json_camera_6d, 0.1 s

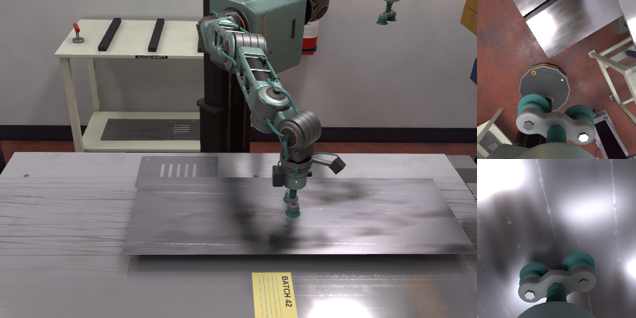R 117 103 1140, -3 84 54, 3 54 -84, 0. L 413 -385 1448, -3 84 54, -68 38 -62, 40. Camera 727, 2 -84 -53
{"right": {"position": [0.117, 0.103, 1.140], "rotation": [0.999, 0.005, 0.041, 0.032, 0.543, -0.839], "gripper": 0.000}, "left": {"position": [0.413, -0.385, 1.448], "rotation": [0.729, 0.384, -0.567, -0.684, 0.377, -0.625], "gripper": 0.040}}

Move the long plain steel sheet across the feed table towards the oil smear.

{"right": {"position": [0.117, 0.096, 1.138], "rotation": [0.999, 0.003, 0.040, 0.032, 0.533, -0.846], "gripper": 0.000}, "left": {"position": [0.413, -0.387, 1.451], "rotation": [0.729, 0.382, -0.568, -0.684, 0.375, -0.626], "gripper": 0.040}}
